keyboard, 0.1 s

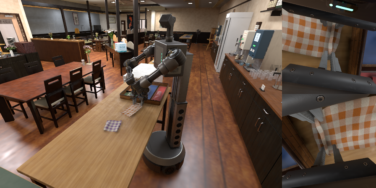R -70 820 1395, 0 100 0, -49 0 -87, 24. L 16 815 1358, -16 98 10, 52 0 85, 11. Base. Camera 841, 0 45 89, 100 0 0

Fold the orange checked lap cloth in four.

R> d1 w1 L> x5
